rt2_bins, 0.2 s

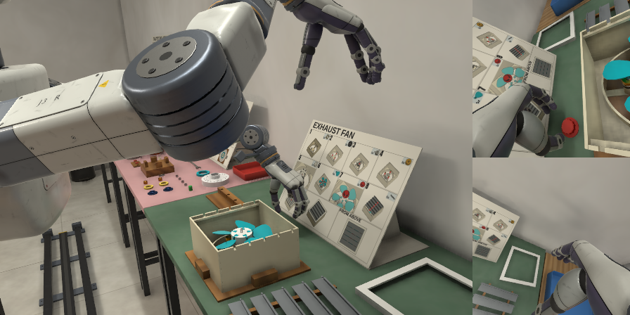R 623 -123 1260, 0 0 -100, 100 0 0, 96, tips 15 -12 123, 21 106 124, 4 106 125, -13 107 122, -28 104 102. L 633 229 870, -1 0 -100, -69 73 0, 42, tips 15 -18 124, 24 -75 125, 6 -75 125, -10 -40 66, -21 -40 59. Base. Camera 353 -762 1346, 14 95 -29, 98 -17 -8

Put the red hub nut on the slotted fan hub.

0 128 128 128 128 128 128 0 128 128 128 128 128 128 128 128 128 128 128 128 128 128 128 128 128 117 128 128 128 143 128 128 128 128 127 128 128 128 128 128 128 128 128 128 128 128 128 128
